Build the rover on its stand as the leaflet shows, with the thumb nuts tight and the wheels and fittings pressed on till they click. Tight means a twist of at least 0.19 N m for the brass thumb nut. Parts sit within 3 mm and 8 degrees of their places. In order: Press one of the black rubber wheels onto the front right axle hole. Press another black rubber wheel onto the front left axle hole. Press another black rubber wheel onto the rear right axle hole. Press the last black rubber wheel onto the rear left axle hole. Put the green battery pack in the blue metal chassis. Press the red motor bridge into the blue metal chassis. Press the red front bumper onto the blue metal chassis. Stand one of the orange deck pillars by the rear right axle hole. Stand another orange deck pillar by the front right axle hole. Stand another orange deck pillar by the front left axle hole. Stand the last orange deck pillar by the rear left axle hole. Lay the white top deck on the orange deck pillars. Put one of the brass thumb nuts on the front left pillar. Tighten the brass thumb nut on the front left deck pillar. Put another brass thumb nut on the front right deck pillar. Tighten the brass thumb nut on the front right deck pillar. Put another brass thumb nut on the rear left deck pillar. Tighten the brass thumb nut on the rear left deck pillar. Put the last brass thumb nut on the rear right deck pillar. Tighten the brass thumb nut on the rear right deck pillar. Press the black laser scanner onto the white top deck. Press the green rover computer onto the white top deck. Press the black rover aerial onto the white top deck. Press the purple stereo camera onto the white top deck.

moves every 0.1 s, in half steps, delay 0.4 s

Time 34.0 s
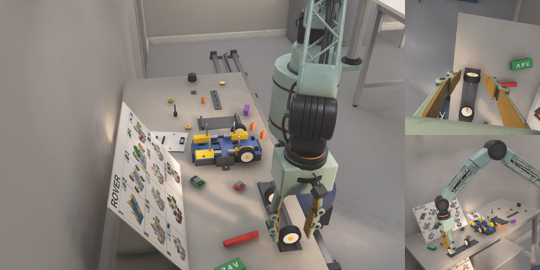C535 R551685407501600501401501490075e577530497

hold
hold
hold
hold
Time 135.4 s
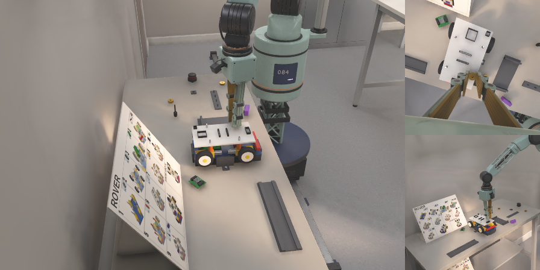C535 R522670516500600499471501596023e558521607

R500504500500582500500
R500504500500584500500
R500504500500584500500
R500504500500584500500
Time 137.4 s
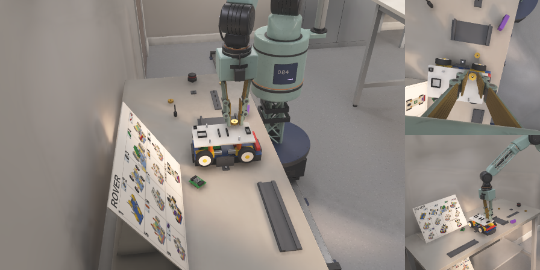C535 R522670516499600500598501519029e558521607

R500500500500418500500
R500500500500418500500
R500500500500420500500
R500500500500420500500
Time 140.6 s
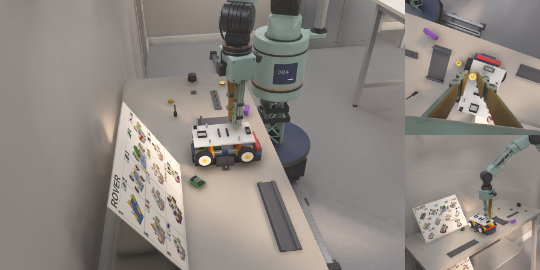C535 R523670516499600501534501406029e558520608

R498500499500498500500
hold
R500500500500500500481
hold
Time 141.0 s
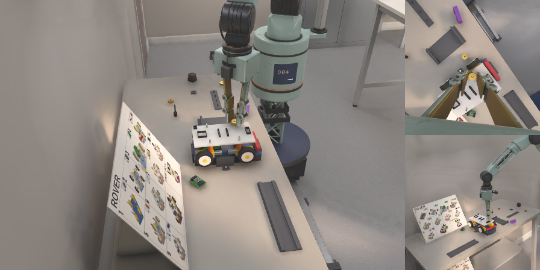C535 R523670516499600501578501437029e558520608

hold
hold
R500500500500502500500
R500500500500528500500
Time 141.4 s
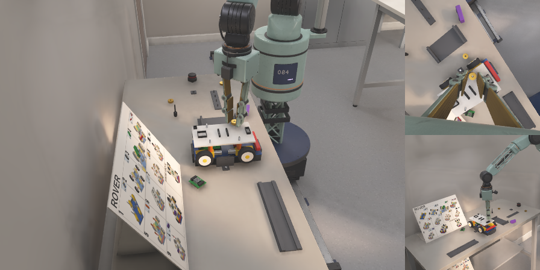C535 R522670516499600501579501438029e558520608

R500500500500562500500
R500500500500580500500
R500502500500582500500
R500502500500582500500
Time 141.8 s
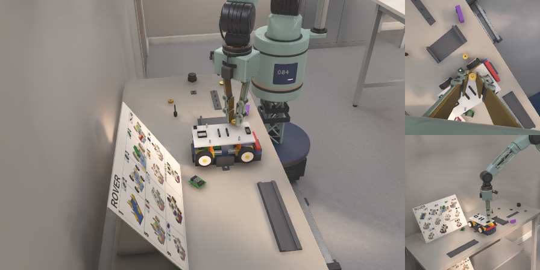C535 R523670516499600501578501438023e558520608

R500502500500582500500
R500502500500582500500
R500500500500584500500
R500500500500584500500
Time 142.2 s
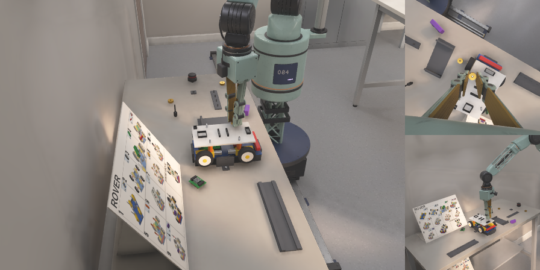C535 R522670516499600501536501407023e558520608

R500500500500582500500
R500500500500582500500
R500500500500584500500
R501500498499584502500
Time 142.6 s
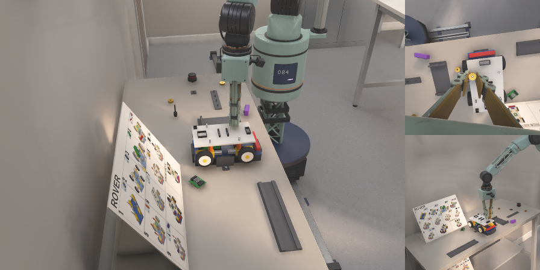C535 R522670516500600501475501403023e558521608

R501502498499582502500
R501502498500582500500
R500502500500582500500
R500502500500584500500
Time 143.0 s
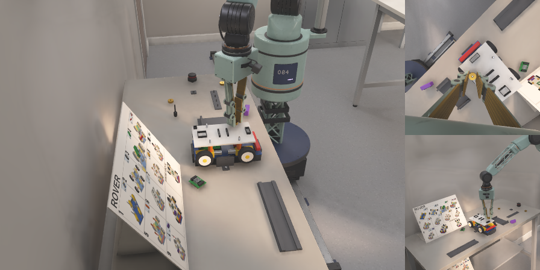C535 R522670516501600501424501436023e558521608

R502502501498584499500
R500502500498582499500
R500502500500582500500
R500502500502584501500
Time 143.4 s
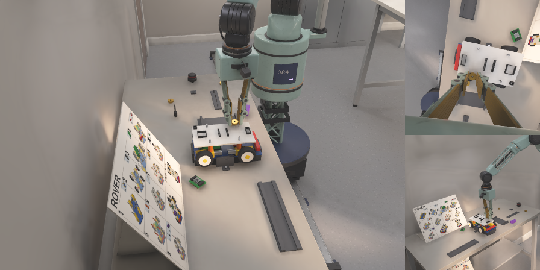C535 R522670516501600501400501492023e558521607

R500502500500584500500
R502502501500582500500
R500502500500582500500
R500502500501582498500
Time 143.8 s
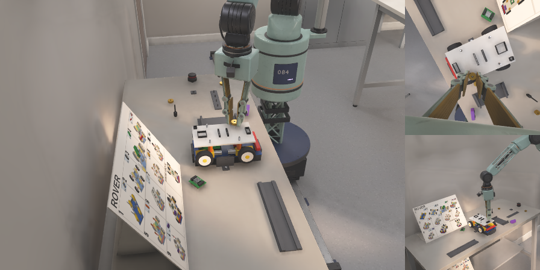C535 R522670516500600499414501552023e558520608

R500500500498584499500
R500502500500584500500
R500502500500582500500
R500502500500582500500
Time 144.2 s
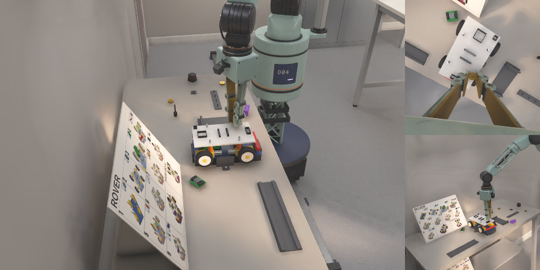C535 R522670516500600500460500592023e558521608

R500500500498584499500
R501500498500582500500
R500502500500582500500
R500502500500582500500
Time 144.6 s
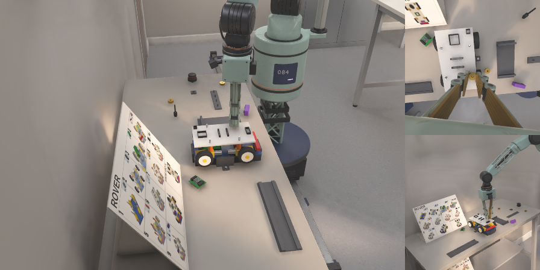C535 R522670516499600500514501599023e558521607

R500502500498582499500
R498500499500582500500
R498500499500584500500
R500500500500574500500
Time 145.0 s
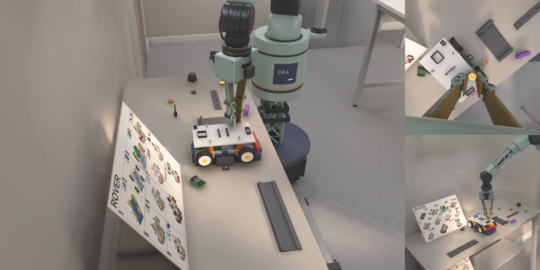C535 R522670516499600500569501573023e558521607

R500500500499550502500
R500500500499528502514
R500500500500510500506
R500500500500502500500
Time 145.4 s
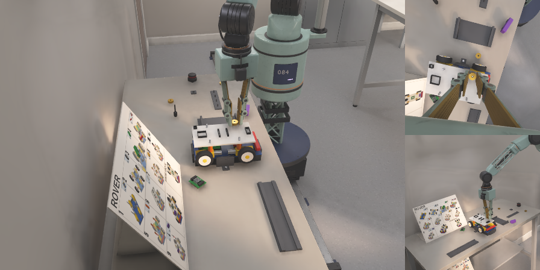C535 R522670516499600500599501511023e558521607

hold
hold
hold
R500500500500484500500
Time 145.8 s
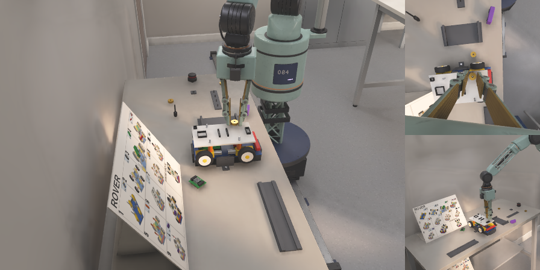C535 R522670516499600500599501486034e558520608

R500500500500452500500
R500500500500428500500
R498500499500420500500
R498500499500418500500
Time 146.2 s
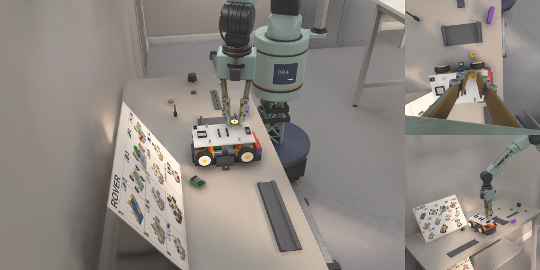C535 R522670516499600500599501486029e558520608

R500500500500418500500
R500500500500418500500
R500500500500420500500
R500500500502420501500
